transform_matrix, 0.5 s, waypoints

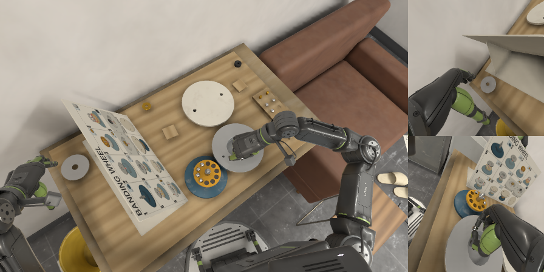R 412 -47 89, 1 0 -100, 4 100 0, 3, tips 19 33 106, 18 58 108, 7 45 63, -10 43 56, -22 42 51. L 450 522 219, 0 -1 -100, -100 9 0, 96, tips 15 12 123, 21 -106 124, 4 -106 125, -13 -107 122, -28 -104 102. Base. Camera 201 222 904, 37 -19 -91, -30 -95 8
right matrix: -0.999 0.039 0.013 0.412 0.039 0.999 -0.003 -0.047 -0.013 -0.002 -1.000 0.089; gripper: 0.003; thumb: 0.019 0.033 0.106; index: 0.018 0.058 0.108; middle: 0.007 0.045 0.063; ring: -0.010 0.043 0.056; little: -0.022 0.042 0.051
left matrix: -0.085 -0.996 0.001 0.450 -0.996 0.085 -0.010 0.522 0.010 -0.002 -1.000 0.219; gripper: 0.096; thumb: 0.015 0.012 0.123; index: 0.021 -0.106 0.124; middle: 0.004 -0.106 0.125; ring: -0.013 -0.107 0.122; little: -0.028 -0.104 0.102
base: 0.000 0.000 0.000

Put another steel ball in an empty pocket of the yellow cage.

right matrix: -0.985 -0.174 0.008 0.371 -0.174 0.985 0.004 0.061 -0.009 0.003 -1.000 0.102; gripper: 0.000; thumb: 0.020 0.045 0.099; index: 0.021 0.045 0.100; middle: 0.007 0.044 0.063; ring: -0.010 0.044 0.055; little: -0.021 0.041 0.051
left matrix: -0.085 -0.996 0.002 0.450 -0.996 0.085 -0.009 0.522 0.009 -0.002 -1.000 0.219
